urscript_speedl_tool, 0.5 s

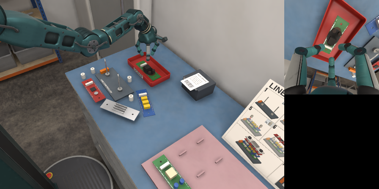R 20 685 905, 0 100 -1, -84 0 -54, 44, tips 0 -30 152, 26 15 153, -26 15 152. Base. Camera 790, -1 74 67, 100 1 0

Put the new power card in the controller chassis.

speedl(in_tool([0.003, -0.001, 0.001, 0.00, 0.00, 0.00]), a=5)
rq_move(180)
set_thumb([0.000, 0.000, 0.000])
set_index([0.000, 0.000, 0.000])
set_middle([0.000, 0.000, 0.000])
set_base([-0.038, 0.002, -0.241])
